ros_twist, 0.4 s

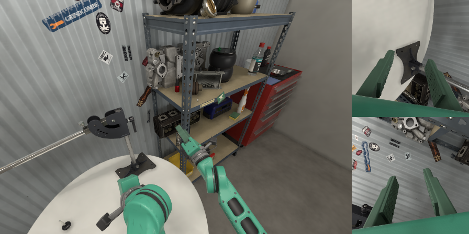R 588 -382 212, 96 -26 13, -5 -59 -81, 45. L 560 -79 128, 72 6 -70, 68 -26 68, 56. Base. Camera 264 -58 633, 58 -53 -61, -67 -74 0

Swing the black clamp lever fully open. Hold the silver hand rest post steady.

right_twist: {linear: {x: 0.031, y: 0.040, z: 0.029}, angular: {x: -0.26, y: -0.10, z: 0.33}}
right_gripper: {position: 0.045}
left_twist: {linear: {x: 0.017, y: -0.019, z: 0.008}, angular: {x: 0.22, y: -0.14, z: -0.27}}
left_gripper: {position: 0.056}
cmd_vel: {linear: {x: 0.000, y: 0.000}, angular: {z: 0.000}}
